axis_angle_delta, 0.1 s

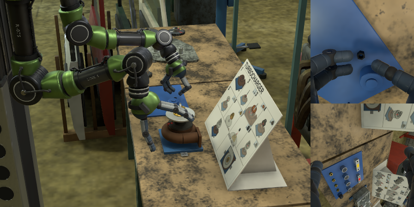R 484 -293 221, 65 -9 -76, 76 15 63, 126, tips 0 -75 146, 12 74 147, -12 74 147. L 504 305 36, 0 0 -100, 81 -59 0, 26, tips 0 22 130, 12 -21 131, -12 -21 131. Base. Camera 491 -1603 1028, -3 88 -48, 100 3 -2

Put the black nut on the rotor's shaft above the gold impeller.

right index: 0.0 0.0 0.0; middle: 0.0 0.0 0.0
left position: 0.0 -0.1 -0.9; rotation: 0.00 0.01 1.00 11.8; gripper: 2.6; thumb: 0.0 0.0 0.0; index: 0.0 0.0 0.0; middle: 0.0 0.0 0.0
base: 0.0 0.0 0.0
